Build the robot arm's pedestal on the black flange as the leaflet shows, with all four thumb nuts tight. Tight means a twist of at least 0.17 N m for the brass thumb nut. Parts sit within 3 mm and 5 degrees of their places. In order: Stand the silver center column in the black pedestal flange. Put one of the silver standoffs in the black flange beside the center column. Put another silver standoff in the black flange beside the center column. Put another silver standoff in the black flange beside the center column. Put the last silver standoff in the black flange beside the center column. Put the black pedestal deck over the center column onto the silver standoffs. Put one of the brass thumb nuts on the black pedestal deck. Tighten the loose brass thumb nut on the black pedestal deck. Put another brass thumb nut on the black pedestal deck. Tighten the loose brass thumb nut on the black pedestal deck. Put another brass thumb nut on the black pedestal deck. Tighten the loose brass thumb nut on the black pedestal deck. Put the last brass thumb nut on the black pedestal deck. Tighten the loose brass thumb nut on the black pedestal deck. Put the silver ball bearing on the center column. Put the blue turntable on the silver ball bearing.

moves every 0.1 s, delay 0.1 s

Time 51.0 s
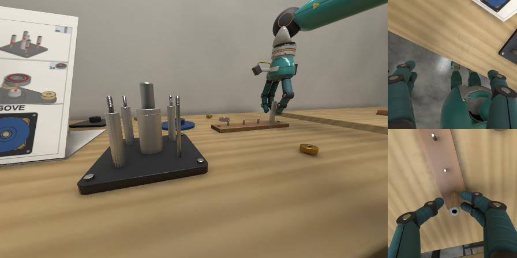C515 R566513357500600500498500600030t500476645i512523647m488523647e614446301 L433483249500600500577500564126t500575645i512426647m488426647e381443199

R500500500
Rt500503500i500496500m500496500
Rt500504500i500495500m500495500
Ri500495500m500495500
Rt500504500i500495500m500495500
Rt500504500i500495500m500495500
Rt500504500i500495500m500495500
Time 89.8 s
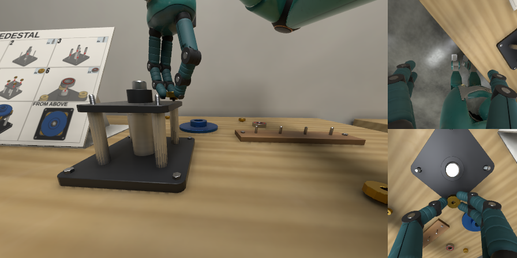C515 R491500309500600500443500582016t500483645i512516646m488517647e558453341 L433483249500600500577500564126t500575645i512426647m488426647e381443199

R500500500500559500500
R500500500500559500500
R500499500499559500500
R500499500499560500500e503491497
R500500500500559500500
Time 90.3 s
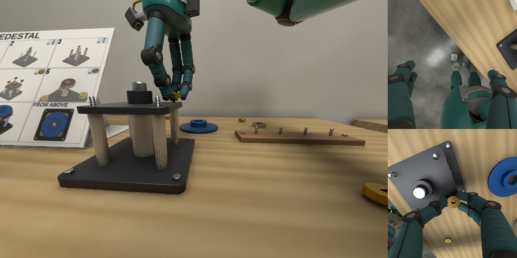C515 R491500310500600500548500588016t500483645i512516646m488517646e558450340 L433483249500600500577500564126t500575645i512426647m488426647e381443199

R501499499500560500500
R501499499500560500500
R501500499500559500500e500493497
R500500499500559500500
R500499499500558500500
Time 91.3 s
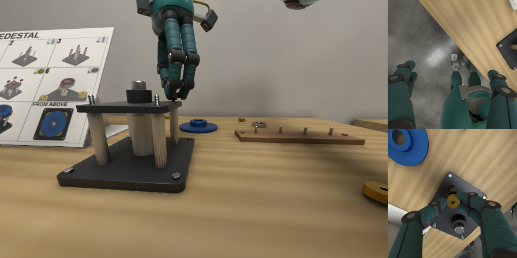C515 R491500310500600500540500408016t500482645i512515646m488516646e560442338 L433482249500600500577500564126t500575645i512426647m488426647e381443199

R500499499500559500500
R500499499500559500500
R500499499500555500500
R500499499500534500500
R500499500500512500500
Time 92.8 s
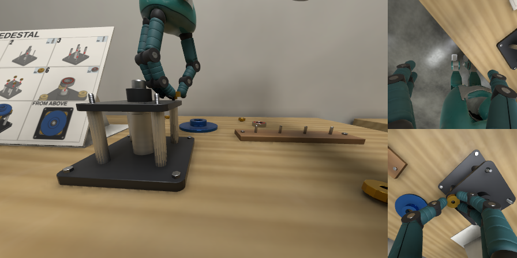C515 R491499310500600500429500429016t500482645i512515646m488516646e561439336 L433482249500600500577500564126t500575645i512426647m488426647e381443200

R499494500500476500500t500499500i500501500m500501500e499497499
R499493500500454500500t500498500i500502500m500502500e500498500
R499495500500443500500t500496500i500503500m500504500
R499497500500441500500i500506500m500504500
R500499500500441500500t500497500m500504500
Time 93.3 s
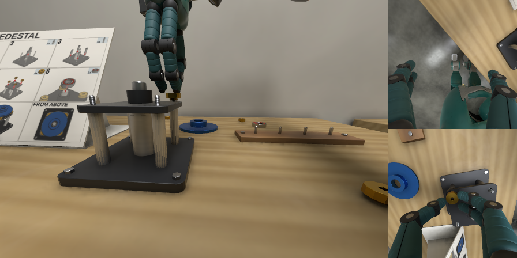C515 R491497310500600500491500400022t500479645i512518646m488519646e561440337 L433482249500600500577500564126t500575645i512426647m488426647e381443199

R500500500500441500500e499505502
R499500500500441500500
R499500500500441500500
R500500499500441500500e498505502
R500500499500441500500
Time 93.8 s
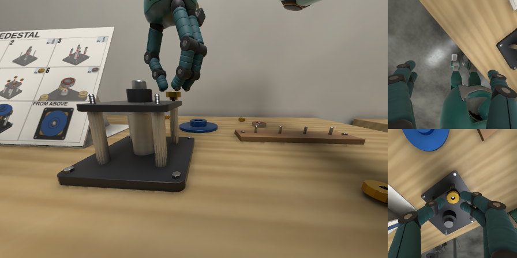C515 R490496310500600500585500447027t500477645i512522646m488522646e560443338 L433482249500600500577500564126t500575645i512426647m488426647e381443200

R500500499500441500500
R500500500500441500500e497506502
R500500500500441500500
R500500499500441500500
R501501499500441500500e499504501
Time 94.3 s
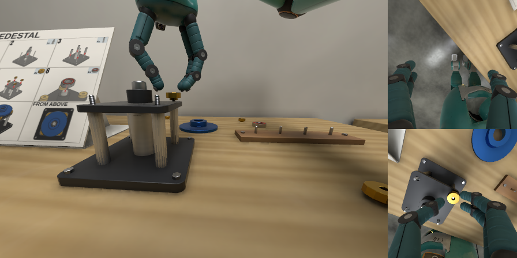C515 R490496310500600500585500553028t500477645i512522646m488522646e558446339 L433482249500600500577500564126t500575645i512426647m488426647e381443199

R501500499500441500500
R501499499500441500500
R501500500499441500500
R501501500499441500500e500507502
R500500500500442500500
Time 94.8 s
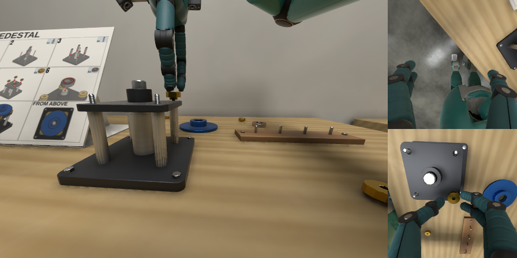C515 R491496309500600500489500599028t500477645i512522646m488522646e558450340 L433482249500600500577500564126t500575645i512426647m488426647e381443200

R500500500500441500500
R501501501500441500500e499508502
R500503501500441501500
R500505501500441500500
R500506501500441500500e499510502
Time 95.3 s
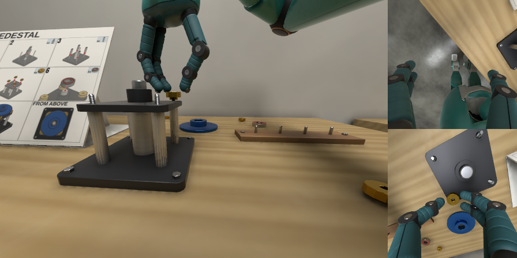C515 R491497310500600500406500535028t500477645i512522646m488522646e557454342 L433482249500600500577500564126t500575645i512426647m488426647e381443200

R500506500500445500500e499507501
R500504500500466500500
R500502500500488500500
R500500500500498500500
hold
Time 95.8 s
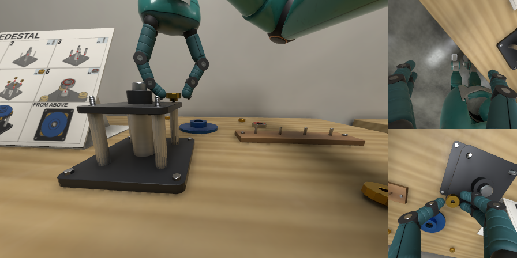C515 R491500310500600500404500472027t500477645i512522646m488522646e556459342 L433483249500600500577500564126t500575645i512426647m488426647e381443199

Rt500504500i500497500m500496500
Rt500505500i500496500
Rt500505500i500496500m500496500
Rt500501500i500496500m500496500
Rt500499500i500496500m500496500
Ri500496500m500499500
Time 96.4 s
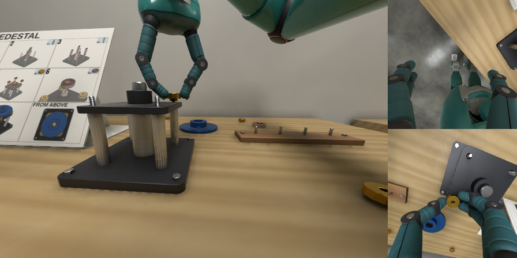C515 R491500310500600500404500472020t500480646i512517646m488518647e556459342 L433483249500600500577500564126t500575645i512426647m488426647e381443199

R500500500500504500500i500495500m500501500
R500500500500525500500t500504499i500499500m500498500
R501500500500547500500t500509497i500497498m500494498
R501500500500556500500t500511496i500496497m500492497e503491498
R500500500500558500500i500494497m500492497
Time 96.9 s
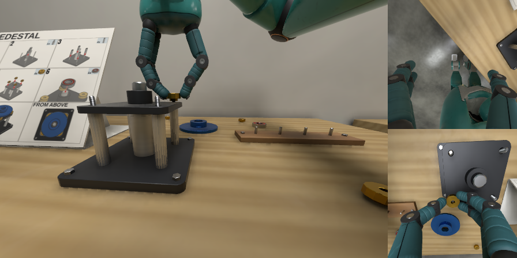C515 R491499310500600500402500518018t500481645i512515646m488517647e557458342 L433483249500600500577500564126t500575645i512426647m488426647e381443199

R500499499500560500500t500510497i500493498m500491497
R500499500500559500500t500511496i500492498m500490497e501491498
R500500500500559500500
R500500500500559500500i500492497
R500500500500559500500e503492498
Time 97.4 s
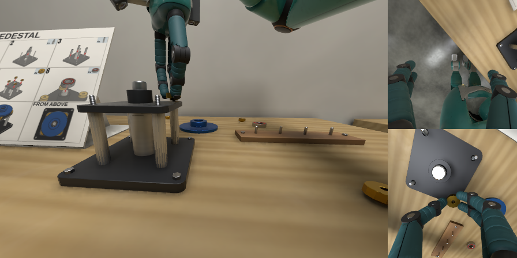C515 R491499310500600500473500596017t500482645i512515646m488517647e558453341 L433482249500600500577500564126t500575645i512426647m488426647e381443199

R500500500500559500500
R500500500500559500500
R500500500499559500500e502494498
R500500500499559500500
R500500499500559500500
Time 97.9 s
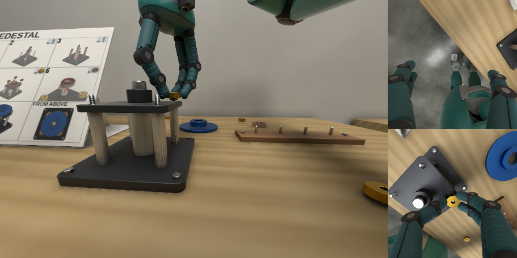C515 R490499310500600500574500567017t500482645i512515646m488517647e558449340 L433482249500600500577500564126t500575645i512426647m488426647e381443199

R500500499500559500500e502493498
R500500499500559500500
R500500499500559500500
R500500500500559500500e502492497
R500500500499559500500
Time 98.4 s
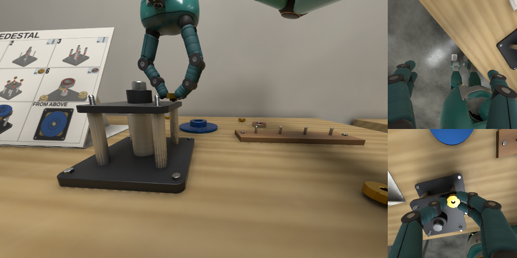C515 R491500310500600500593500463017t500482645i512515646m488517647e559446339 L433482249500600500577500564126t500575645i512426647m488426647e381443199

R500499499500559500500
R500500499500559500500
R500500499500559500500e501492497
R500500499500559500500
R500500499500559500500
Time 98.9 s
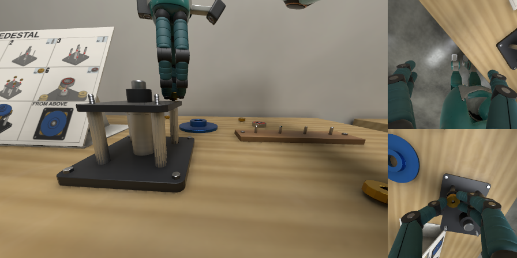C515 R491499310500600500507500400017t500482645i512515646m488517647e560443338 L433482249500600500577500564126t500575645i512426647m488426647e381443199

R500500499500559500500
R500500499500555500500
R500499500500534500500e501493497
hold
R499500500500502500500t500507498i500495499m500493498
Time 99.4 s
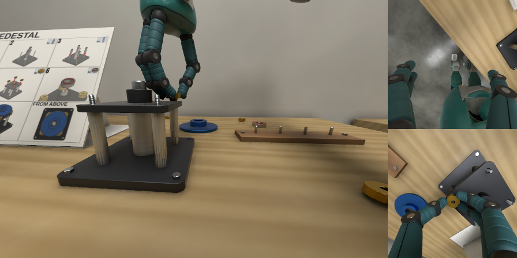C515 R491499310500600500429500429017t500482645i512515646m488517647e561440337 L433482249500600500577500564126t500575645i512426647m488426647e381443199

hold
hold
R500498500t500506498i500496499m500494498
R500497500500496500500t500502499i500499499m500498499
R499495500500475500500t500499500i500501500m500501500
R499493500500453500500t500498500i500502500m500502500
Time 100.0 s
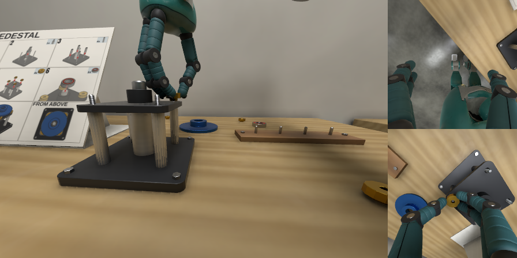C515 R491499310500600500431500428018t500481646i512515647m488517647e561439336 L433482249500600500577500564126t500575645i512426647m488426647e381443199

R499495501500443500500t500496500i500503500m500504500
R499497501500442500500i500506500m500505500
R500498500500441500500e498503501
R500500500500440500500
R499500500500441500500
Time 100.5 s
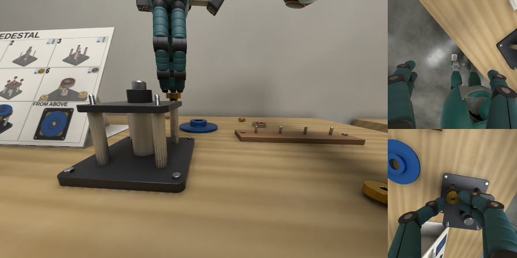C515 R491497310500600500524500403026t500477646i512520646m488521647e560442338 L433482249500600500577500564126t500575645i512426647m488426647e381443199

R499500499500441500500i500501500
R500500499500442500500e500504502
R500501499500441500500
R500500499500440500500
R500500500500441500500
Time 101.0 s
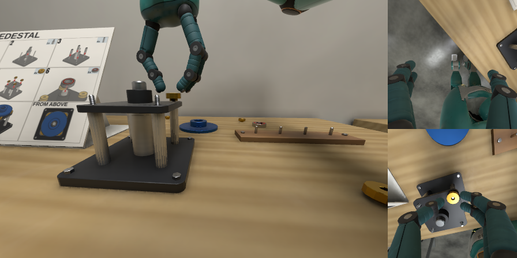C515 R490497310500600500598500479028t500477646i512522647m488522647e559445339 L433482249500600500577500564126t500575645i512426647m488426647e381443199

R500500500500442500500e500505502
R501500499500442500500
R501500499500441500500
R500500500500440500500e499506502
R500500500500441500500
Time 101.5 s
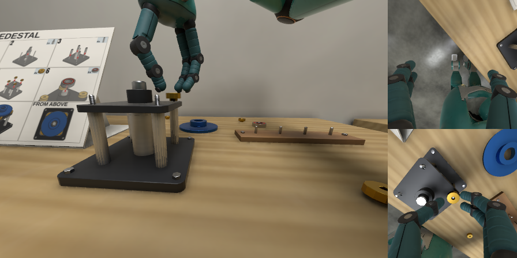C515 R491497310500600500563500578028t500477646i512522647m488522647e558449340 L433482249500600500577500564126t500575645i512426647m488426647e381443199

R501500500500442500500
R501500500500441500500
R501500500500440500500e499506501
R501501500500441500500
R500501500500441500500
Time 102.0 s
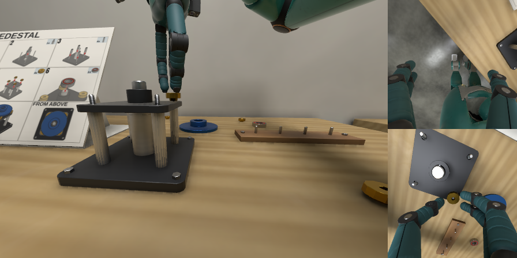C515 R491497310500600500458500591028t500477646i512522647m488522647e557453341 L433482249500600500577500564126t500575645i512426647m488426647e381443199

R500503501500441500500e498510502
R500505501500441500500
R500506501500441500500e498511502
R500506501500445500500e498509501
R501504500500465500500e499504500
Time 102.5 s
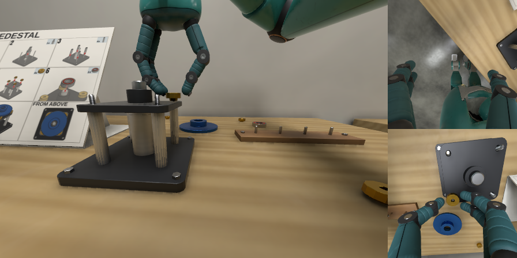C515 R491498310499600500400499502028t500477646i512522647m488522647e556458342 L433482249500600500577500564126t500575645i512426647m488426647e381443200

R500501500
hold
hold
Rt500504500i500496500m500496500
Rt500505500i500495500m500495500
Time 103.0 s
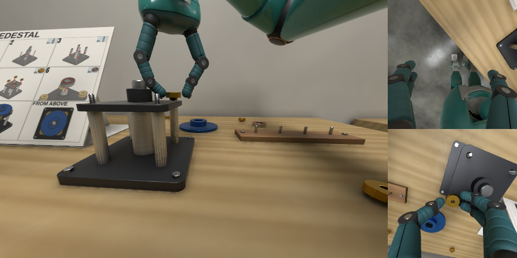C515 R491499310499600500404499472028t500477646i512522646m488522647e556459342 L433482249500600500577500564126t500575645i512426647m488426647e381443200

Rt500505500m500495500
Rt500505500i500495500m500495500
Rt500500499i500495500m500495500
Rt500501500i500499500m500499500
Rt500506498i500497499m500496499
Rt500512496i500495497m500494497
R501500500500504500500t500514495i500492497m500491497
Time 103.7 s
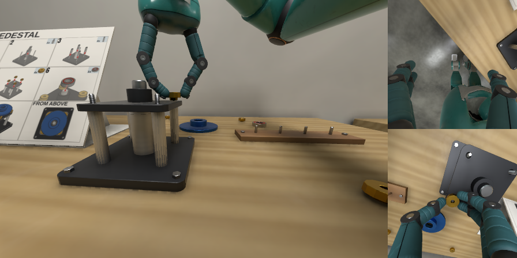C515 R491499310499600500404499472019t500480646i512516647m488517647e556459342 L433482249500600500577500564126t500575645i512426647m488426647e381443200

R500500499500524500500i500492497m500491496
R500500499500546499500i500491497
R500500499500557499500
R500500499500559500500e503490498
R499500499500558500500
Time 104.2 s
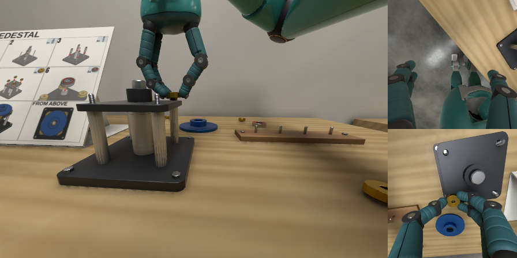C515 R491499310500600500405500530017t500482645i512516646m488516646e556458342 L433482249500600500577500564126t500575645i512426647m488426647e381443200

R499499499500558500500
R499499499500559500500
R499500500500559500500e503490498
R499499500500559500500
R499499500501560500500
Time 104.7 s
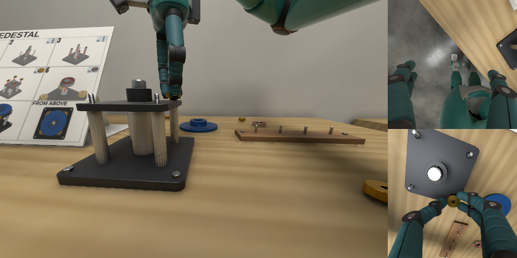C515 R491500310500600500483500599017t500483645i512516646m488516646e557453341 L433482249500600500577500564126t500575645i512426647m488426647e381443199

R499500500500559500500
R499499500500559500500e503492498
R500499501500559500500
R500500501500559500500
R500500501500559500500
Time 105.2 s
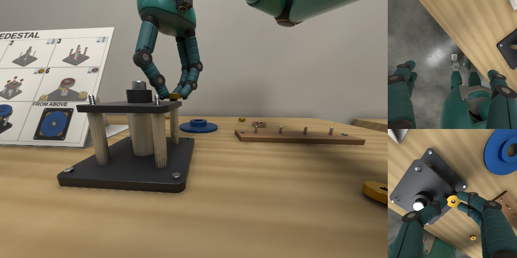C515 R491500310500600500581500558017t500483645i512516646m488516646e558450340 L433482249500600500577500564126t500575645i512426647m488426647e381443199

R500499501500559500500e502491497
R500499501500559500500
R500500500500559500500
R501500500500559500500
R501499500500559499500e502493498
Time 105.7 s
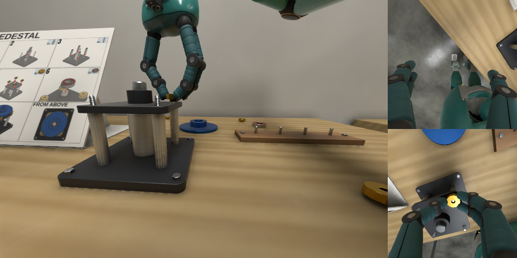C515 R491500310500600500588500453016t500483645i512516646m488516646e560447339 L433483249500600500577500564126t500575645i512426647m488426647e381443199

R501499500500559499500
R501499500500560500500
R501499500500559500500e503492497
R501500500500559500500
R501499499500560500500
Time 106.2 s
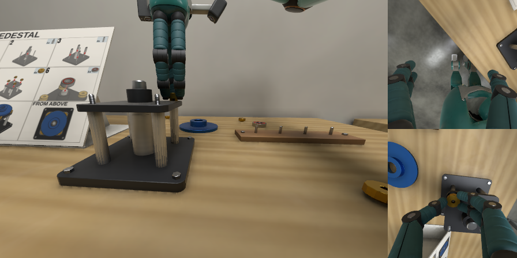C515 R491500310500600500497500400016t500483645i512516646m488516646e560443338 L433482249500600500577500564126t500575645i512426647m488426647e381443199

R501499499500555500500
R500500500500534500500
R500499500500512500500
hold
hold
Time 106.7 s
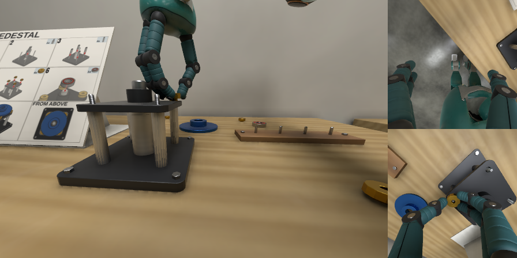C515 R491500310500600500429500429016t500483645i512516646m488516646e561442337 L433482249500600500577500564126t500575645i512426647m488426647e381443199

R500498500t500509497i500493498m500493498
R500496500500496500500t500503499i500498499m500498499
R500494500500476500500t500499500i500501500m500501500e500497499
R499493500500455500500t500498500i500502500m500502500e499499500
R499495500500446500500t500496500i500503500m500504500e499502501
R500498500500444500500t500495500i500505500m500504500
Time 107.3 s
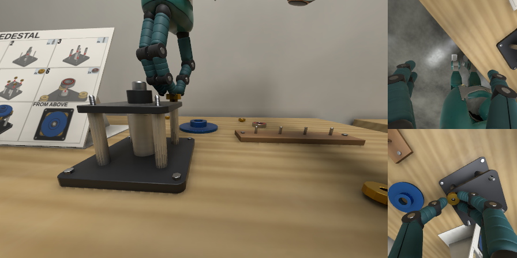C515 R491498310500600500457500410018t500482645i512517646m488517646e561441337 L433482249500600500577500564126t500575645i512426647m488426647e381443199

R500498500500443500500m500503500
R499499499500443500500m500502500
R499500499500443500500e498504502
R500500500500444500500
R500500500500443500500
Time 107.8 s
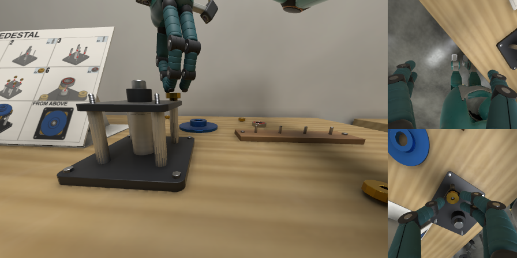C515 R491497310500600500558500419027t500477646i512522646m488521646e560444338 L433482249500600500577500564126t500575645i512426647m488426647e381443200

R500500500500443500500
R500500499500444500500e498505502
R499500499500444500500
R500500499500443500500
R501501500500444500500e499507502
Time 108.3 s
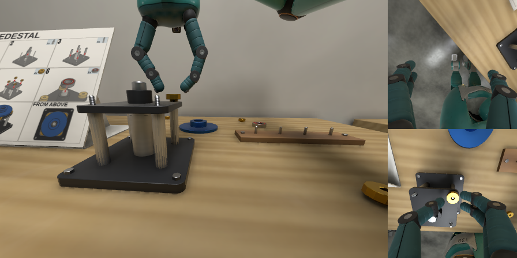C515 R491497310500600500599500512028t500477645i512522646m488522646e558448340 L433483249500600500577500564126t500575645i512426647m488426647e381443199

R500500500500444500500
R500500499500443500500
R500500499500443500500e498504501
R501500500500444500500
R501500500500444500500
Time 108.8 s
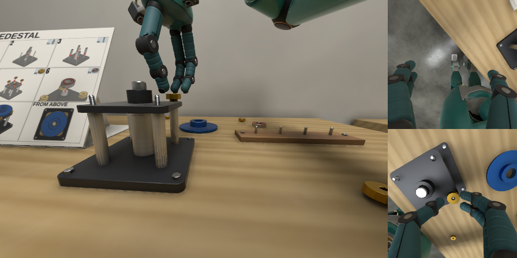C515 R491497310500600500537500593028t500477645i512522646m488522646e557451341 L433482249500600500577500564126t500575645i512426647m488426647e381443199

R501500500500443500500
R501500500500444500500e498506501
R501501500500444500500
R500503500500444500500
R500505501500444500500e498511502
